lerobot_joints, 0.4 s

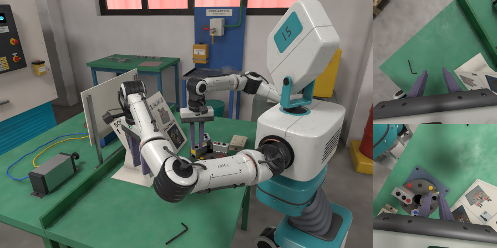R joints 109 -12 -86 67 107 -97 -58, 399 135 136, 0 0 -100, 65 76 0, 22. L joints 136 74 -107 96 106 -115 -75, 379 441 198, 0 0 -100, 99 -16 0, 50. Torso joints 278. Base. Camera -234 885 697, 61 -67 -42, -74 -67 -2
{"right_j1.pos": 108.9, "right_j2.pos": -12.3, "right_j3.pos": -85.7, "right_j4.pos": 66.8, "right_j5.pos": 106.8, "right_j6.pos": -97.2, "right_j7.pos": -58.5, "right_grip.pos": 17, "left_j1.pos": 136.1, "left_j2.pos": 73.9, "left_j3.pos": -107.4, "left_j4.pos": 96.5, "left_j5.pos": 106.1, "left_j6.pos": -115.3, "left_j7.pos": -74.9, "left_grip.pos": 39, "t1.pos": 277.9, "forward.pos": 0.0, "left.pos": 0.0, "turn_left.pos": 0.0}

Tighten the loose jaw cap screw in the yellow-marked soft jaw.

{"right_j1.pos": 108.8, "right_j2.pos": -12.3, "right_j3.pos": -85.7, "right_j4.pos": 66.8, "right_j5.pos": 106.7, "right_j6.pos": -97.2, "right_j7.pos": -58.8, "right_grip.pos": 0, "left_j1.pos": 136.1, "left_j2.pos": 73.9, "left_j3.pos": -107.4, "left_j4.pos": 96.5, "left_j5.pos": 106.1, "left_j6.pos": -115.3, "left_j7.pos": -74.9, "left_grip.pos": 39, "t1.pos": 277.9, "forward.pos": -0.1, "left.pos": 0.0, "turn_left.pos": 0.0}
